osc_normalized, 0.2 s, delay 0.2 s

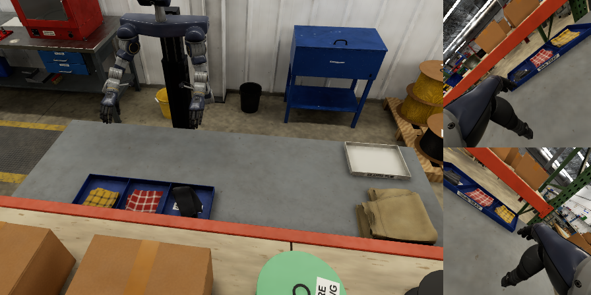R 538 -172 192, 26 0 -96, 96 -1 26, 96, tips 15 -12 123, 21 106 124, 4 106 125, -13 107 122, -28 104 102. L 525 277 193, 26 0 -96, -96 1 -26, 96, tips 15 12 123, 21 -105 125, 4 -106 126, -12 -107 122, -28 -104 102. Base. Camera 1702 610 1183, -71 -11 -70, -14 99 -2

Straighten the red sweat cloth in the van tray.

[-0.003, 0.000, 0.002, 0.000, 0.000, 0.000, -1.00, 0.000, 0.000, 0.000, 0.000, 0.000, 0.000, 0.000, 0.000, 0.000, 0.000, 0.000, 0.000, 0.000, 0.000, 0.000, -0.003, 0.000, 0.002, 0.000, 0.000, 0.000, -1.00, 0.000, 0.000, 0.000, 0.000, 0.000, 0.000, 0.000, 0.000, 0.000, 0.000, 0.000, 0.000, 0.000, 0.000, 0.000, 0.003, 0.000, 0.000]
